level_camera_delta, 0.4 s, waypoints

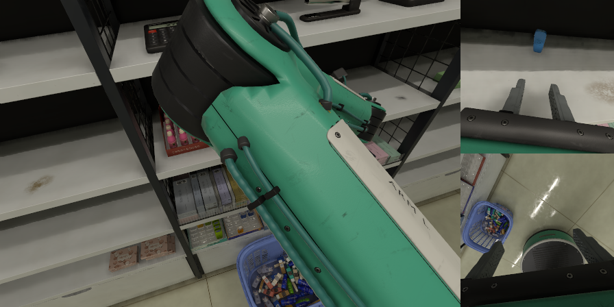R 668 384 302, 0 100 0, 88 0 -48, 110. L 232 374 561, -5 43 90, 100 0 6, 38. Camera 1234, -5 69 72, 100 7 0

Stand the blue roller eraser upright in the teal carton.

R500500500500500500500 L487503574500506500500
